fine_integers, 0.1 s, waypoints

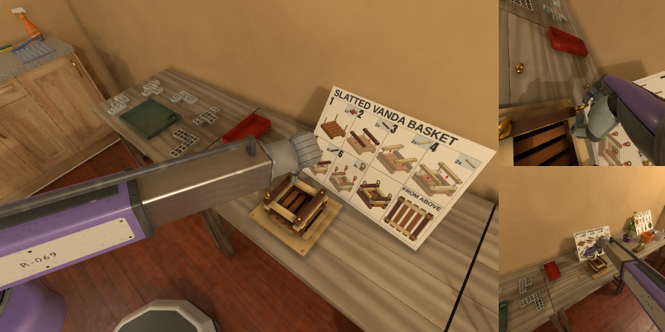R 721 -290 881, -1 -1 -100, 83 56 -1, 8, tips 17 28 104, 18 66 105, 6 36 86, -8 32 78, -18 32 70. Base. Camera 262 -527 1485, 51 45 -73, 54 -83 -14
72110,-28979,88139,14766,27718,-206,765,1712,2845,10424,1773,6587,10540,635,3634,8641,-848,3155,7823,-1805,3235,7001,0,0,0

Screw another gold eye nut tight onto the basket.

72389,-28662,88075,733,31398,87,0,1792,3431,10431,1949,5770,10375,630,3561,8666,-850,3150,7791,-1783,3260,6981,-38,2,-3
